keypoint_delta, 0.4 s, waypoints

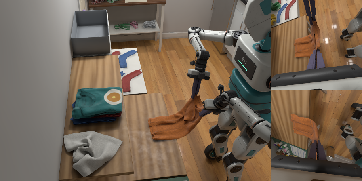R 363 1051 1143, -15 88 -45, 96 24 14, 4. L 384 1051 994, -28 88 39, 96 24 14, 4. Base. Camera 2006, 0 66 75, 100 0 0

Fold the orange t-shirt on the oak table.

R499500500505502500496500499 L499500500496500499505502500 B566500500
